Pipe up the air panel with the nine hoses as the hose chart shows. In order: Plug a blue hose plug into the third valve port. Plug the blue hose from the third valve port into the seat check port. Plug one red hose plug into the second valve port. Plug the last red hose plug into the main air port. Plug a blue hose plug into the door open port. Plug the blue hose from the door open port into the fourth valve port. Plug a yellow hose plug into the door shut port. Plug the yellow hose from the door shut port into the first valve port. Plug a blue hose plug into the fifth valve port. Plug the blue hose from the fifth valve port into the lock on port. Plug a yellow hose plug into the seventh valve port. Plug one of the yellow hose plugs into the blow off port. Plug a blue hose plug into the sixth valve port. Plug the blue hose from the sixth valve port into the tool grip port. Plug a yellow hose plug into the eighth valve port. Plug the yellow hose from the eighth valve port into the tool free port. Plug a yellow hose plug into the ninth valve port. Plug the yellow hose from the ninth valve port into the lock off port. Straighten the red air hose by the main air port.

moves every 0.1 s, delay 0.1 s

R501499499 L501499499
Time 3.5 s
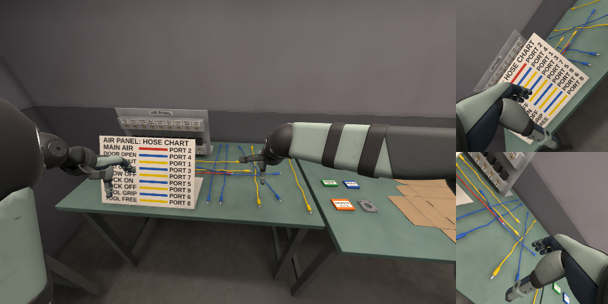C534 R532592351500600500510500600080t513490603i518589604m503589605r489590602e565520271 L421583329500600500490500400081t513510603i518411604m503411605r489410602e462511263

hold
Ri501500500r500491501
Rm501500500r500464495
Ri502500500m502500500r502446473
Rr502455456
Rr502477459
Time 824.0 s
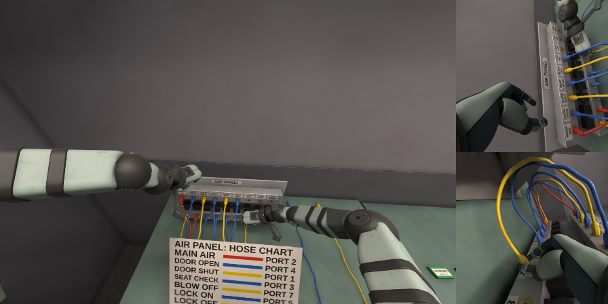C534 R524676350488593533401486502002t514529605i513550605m506538552r491537547e583586294 L469599341472588538430508429017t512481605i513440605m505464562r492466555e413525272

R501497499504500499500
R501497499504500500500t498510497
R501497499505500500500
R501497499505501499500e505502498
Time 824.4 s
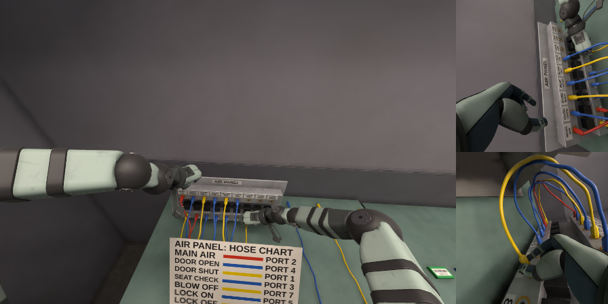C534 R524676350488591539401487501002t514529605i513550605m506538552r491537547e584585294 L469599341472588538430508429017t512481605i513440605m505464562r492466555e413525272

R500497500505501499500
R500497500504500500500
R500496500504500500500
R501497500504501499500
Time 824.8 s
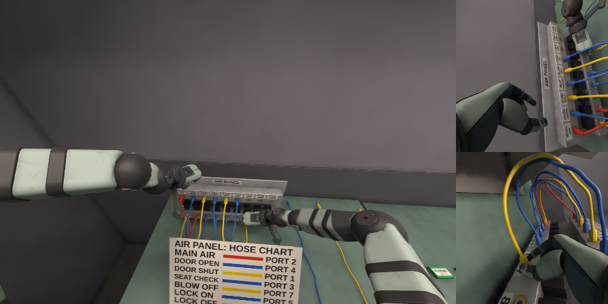C534 R524675351489589544401487500002t514529605i513550605m506538552r491537547e586585293 L469598341472588538430508429017t512481605i513440605m505464562r492466555e413525272

R500498500503500499500
R500498500502500500500
hold
hold
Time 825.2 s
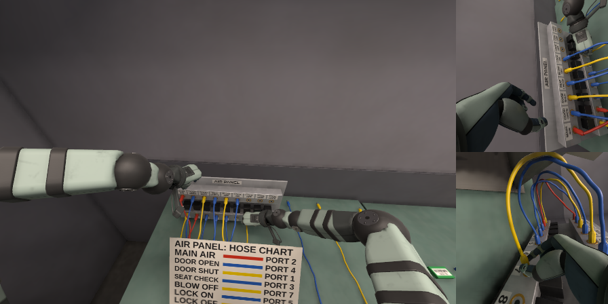C534 R524674351490588547401488501002t514529605i513550605m506538552r491537547e587584293 L469598341472588538430508429017t512481605i513440605m505464562r492466555e413525272

hold
Rt498514495i502487496m500500501
Rt500524489i504478490r500499501
Rt502532484i506471484
Rt502531483i506471483
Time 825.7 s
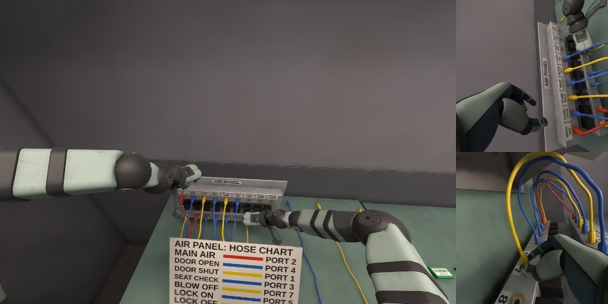C534 R524674351490588547401488501001t514530604i514550605m506538553r492536547e587584293 L469598341472588538430508429017t512481605i513440605m505464562r492466555e413525272

Rt502531484i506470483r500500499
R500499500
R500499501
hold
R500499502
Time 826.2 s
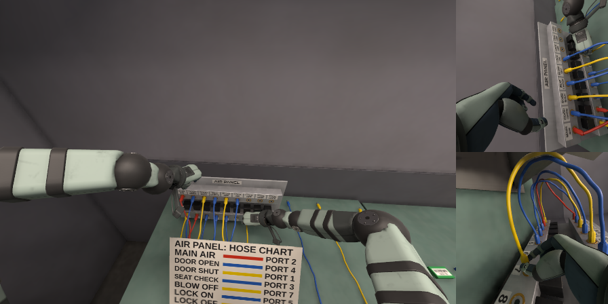C534 R524674351490588547401488501001t514530604i513550605m506538553r491536547e587584293 L469598341472588538430508429017t512481605i513440605m505464562r492466555e413525272

hold
R500499503
R501499504
hold
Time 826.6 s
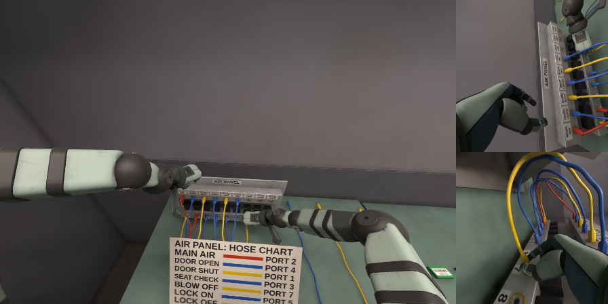C534 R524674352490588547401488501001t514530604i513550605m506538553r491536547e586585293 L469598341472588538430508429017t512481605i513440605m505464562r492466555e413525272

R501499503
hold
R501499504
R501499505
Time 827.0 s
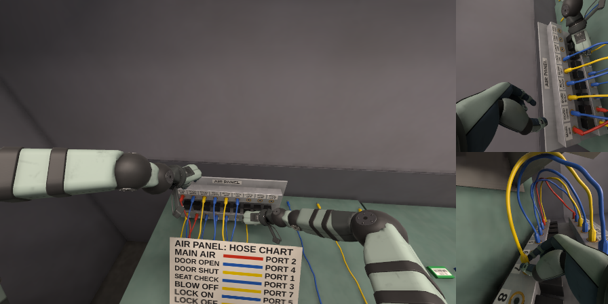C534 R524674352490588547401488500001t514530604i513550605m506538553r491536547e586585293 L469598342472588538430508429017t512481605i513440605m505464562r492466555e413526272

R501499505
R502499506
R502499506
R502499507
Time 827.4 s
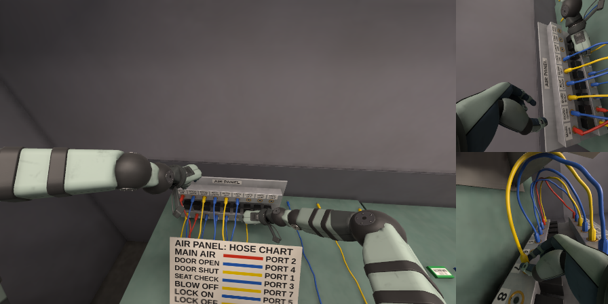C534 R524674353489588546401488500001t515530604i513550605m506538553r491536547e586585294 L469598342472588538430508429017t512481605i513440605m505464562r492466555e413526273

R502499507
R502499507t500531483i506470482
R503499508
R503499509
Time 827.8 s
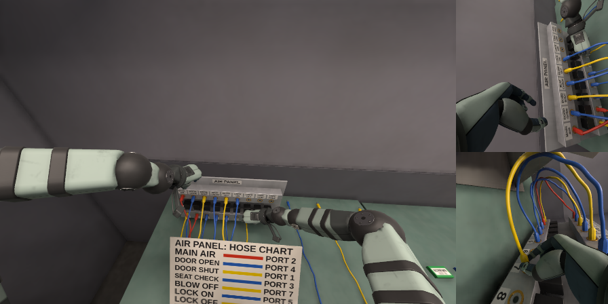C534 R525674354489588546401488500001t515531604i514550605m506538553r491536547e585586294 L469598342472588538430508429017t512481605i513440605m505464562r492466555e413526273

Rt499530484
R502499507
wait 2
R502499505t499527487i505472485
R502499504t498525488i504474487
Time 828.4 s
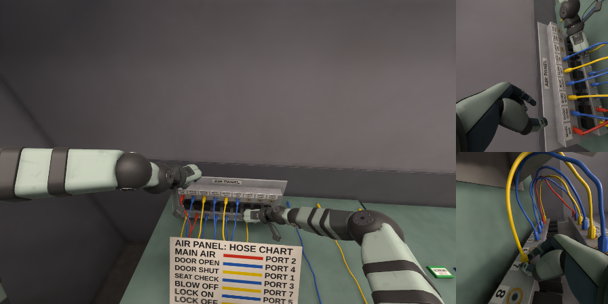C534 R525674355489588546401488500001t515530604i514550605m506538553r491536547e585586294 L469598342472588538430508429017t512481605i513440605m505464562r492466555e413526273

R502500503t497524489i504475488
R501500502t497522490i504476489
R501499500i503477489
R500499500t498521491
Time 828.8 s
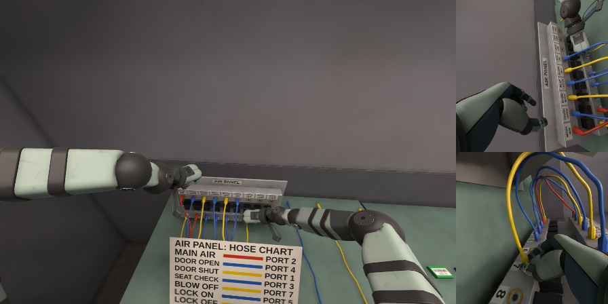C534 R525674354489588547401488500001t514530604i514550605m506538553r491536547e585585294 L469598342472588538430508429017t512481605i513440605m505464562r492466555e413526272

R500500499t498520491i504478489
R500500497i503478490
R500500496
R500499496
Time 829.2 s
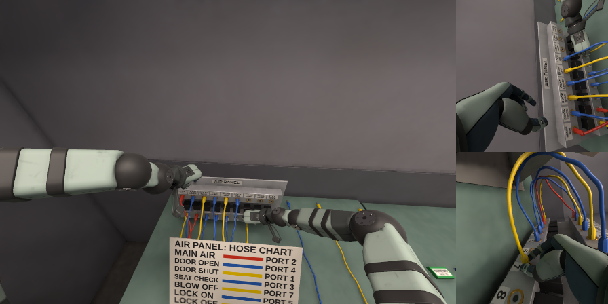C534 R524674353490588547401488501001t512530604i513550605m506538553r491536547e586585293 L469598341472588538430508429017t512481605i513440605m505464562r492466555e413525272

R499499495
R499499495
R499499495
R499499495t501520492
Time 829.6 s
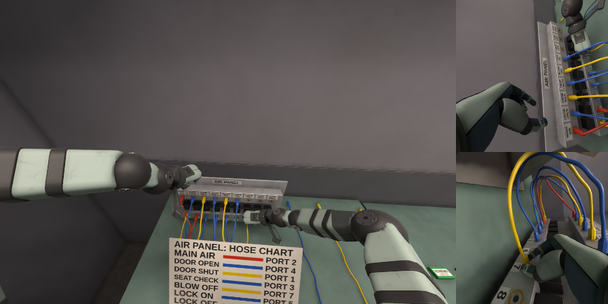C534 R524674352490587547401488501001t511530604i513550605m506538553r491536547e586584292 L468598341472588538430508429017t512481605i513440605m505464562r492466555e413525271

hold
hold
R500499498500500500500 L500500498
hold
hold
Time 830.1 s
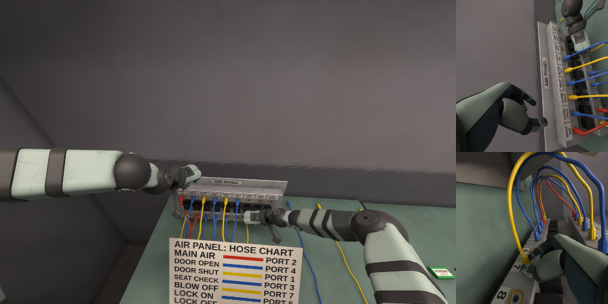C534 R524674352490587548401488501002t512530604i513550605m506538553r491536547e586584293 L468599341472588538430508429017t512481605i513440605m505464562r492466555e413525271

hold
R500499499500500500500 L500498499
hold
hold
hold
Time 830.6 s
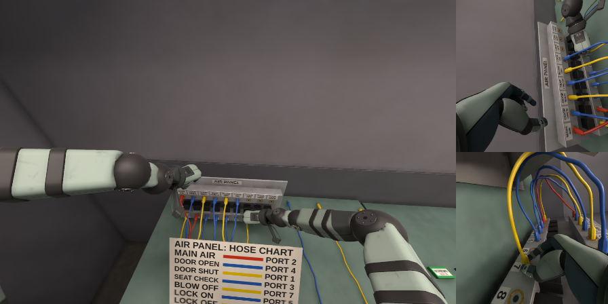C534 R524674353490587548401488502002t512530604i513550605m506538553r491536547e586585293 L468598341472588538430508429017t512481605i513440605m505464562r492466555e413525271

Rt502515495i503485494
Rt501504499i501496499
Rt500499500i500501500
hold
Rt499499500i499501500
hold
Rt500497500i500503500
Rt500492499i500507499m500500502r500499503
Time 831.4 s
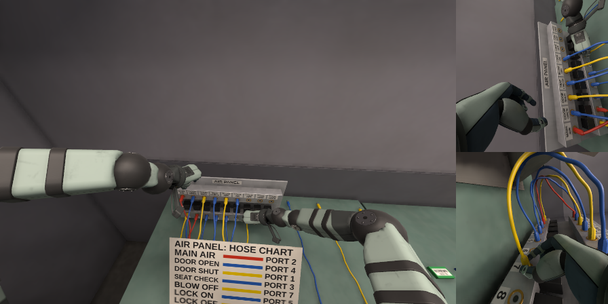C534 R524674353490587548401488502006t512527605i513553605m506538553r491536547e586585293 L468598341472588538430508429017t512481605i513440605m505464562r492466555e413525271

Rt501491500i500508500m500499505r500499504
Rt501494500i500505500m500499503r500499504
Rm499500505r500499505
Rm499500505r500499505
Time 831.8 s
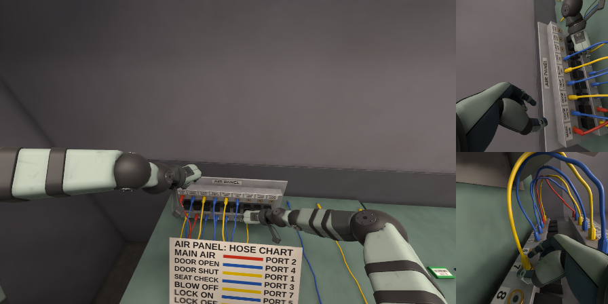C534 R524674353490587548401488501016t512519604i513559605m506537557r492535551e586585293 L468598341472588538430508429017t512481605i513440605m505464562r492466555e413525271

hold
Rm500499503
Rm500500501
Rm500500501
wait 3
R500498499500499500500
R500497499
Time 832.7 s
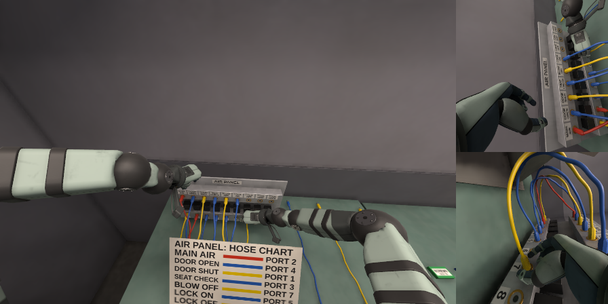C534 R524674353490587548401488501016t513519604i513559605m505537562r492534555e586585293 L468598341472588538430508429017t512481605i513440605m505464562r492466555e413525271

hold
hold
R501499498
R500496494
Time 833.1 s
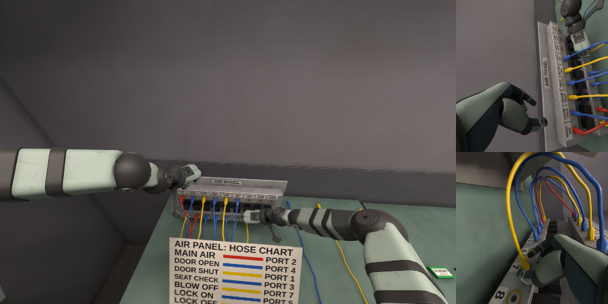C534 R524674353490587547401488501016t513519604i513559605m505537562r492534555e586584293 L468598341472588538430508429017t512481605i513440605m505464562r492466555e413525271

R499493491
R500489489
R502486490499500500500
R505485490497501500500
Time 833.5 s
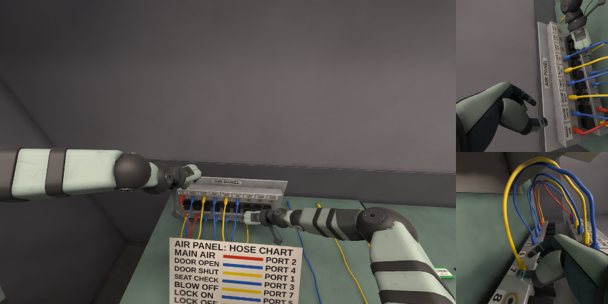C534 R525670349490588547401488501016t513519604i513559605m505537562r492534555e588580292 L468598341472588538430508429017t512481605i513440605m505464562r492466555e413525271

R509485490496503501500
R516487490494505501500
R522488491493505501500
R526489492493505501500
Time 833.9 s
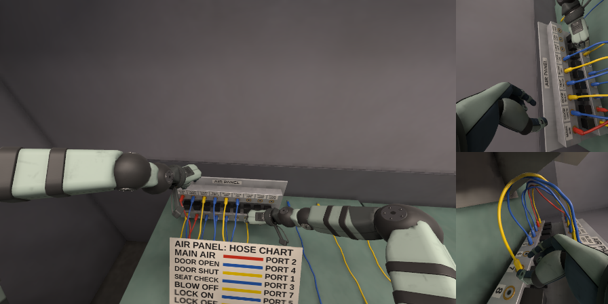C534 R531664345492591541401487508016t513519604i513559605m505537562r492534555e594574289 L468598341472588538430508429017t512481605i513440605m505464562r492466555e413525271

R527490493494504500500
R525490495495504500500
R524489495496503500500e514493489
R523489495497503500500
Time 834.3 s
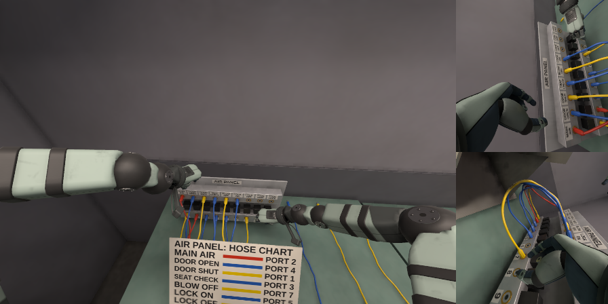C534 R540661343493594534402488514016t513519604i513559605m505537562r492534555e599570285 L468598341472588538430508429017t512481605i513440605m505464562r492466555e413526272

R524489496497503499500
R524489496497502499500
R523489496498502499500
R524490496498503499500
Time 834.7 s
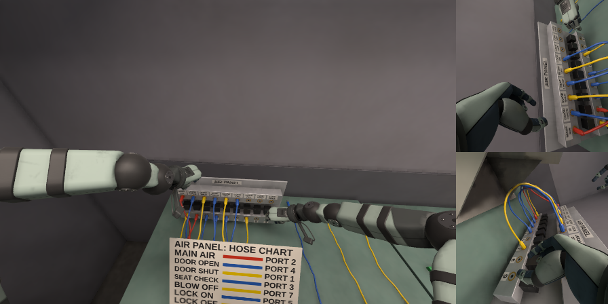C534 R550657342495595531402489518016t513519604i513559605m505537562r492534555e604567280 L468599341472588538430508429017t512481605i513440605m505464562r492466555e413526272

R524491496497503500500
R524493496497503500500
R524495497497503499500
R524495497498502499500
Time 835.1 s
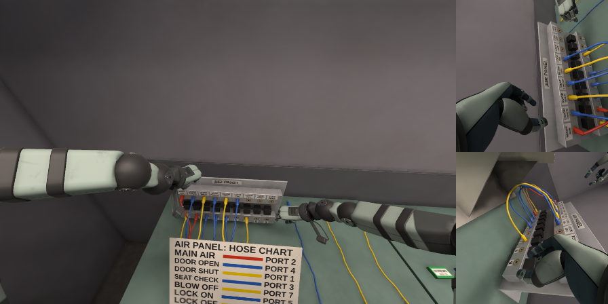C534 R561654341497596527403490522016t513519604i513559605m505537562r492534555e608564275 L468599341472588538430508429017t512481605i513440605m505464562r492466555e413526272

R525496497498502499500e508501491
R525497497498503499500
R525497497497503500500
R525497497497503500500
